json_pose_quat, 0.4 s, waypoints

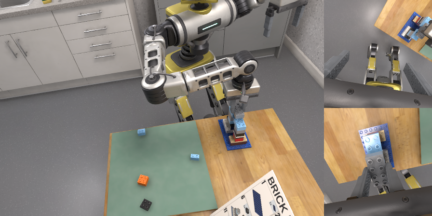R 423 -98 154, 0 0 -100, -42 -91 0, 30. L 370 105 386, 0 0 -100, -9 -100 0, 110. Base. Camera 851 -563 823, -65 25 -72, 48 87 -13
{"right": {"position": [0.423, -0.098, 0.154], "rotation": [0.000, 0.977, -0.213, 0.002], "gripper": 0.030}, "left": {"position": [0.370, 0.105, 0.386], "rotation": [0.001, 0.999, -0.047, 0.001], "gripper": 0.110}, "base": [0.000, 0.000, 0.000]}

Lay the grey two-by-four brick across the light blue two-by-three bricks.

{"right": {"position": [0.422, -0.097, 0.144], "gripper": 0.000}, "left": {"rotation": [0.000, 0.999, -0.045, 0.000]}}
